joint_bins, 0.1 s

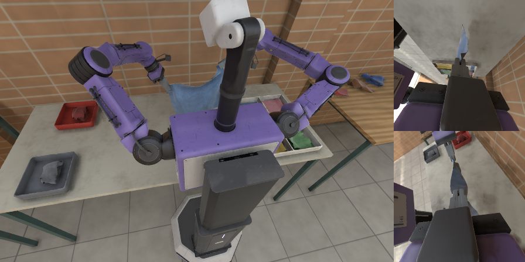R joints 136 66 62 109 -9 -68 -21, 472 -136 1202, 11 82 -56, 96 -24 -16, 2. L joints 146 27 28 95 12 -76 114, 498 135 1085, -13 -46 -88, 97 -24 -2, 2. Torso joints 755. Base. Camera -306 190 1667, 63 -17 -76, -23 -97 3

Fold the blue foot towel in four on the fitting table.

126 130 125 130 123 136 131 0 128 127 129 125 125 126 134 5 128 128 128 128
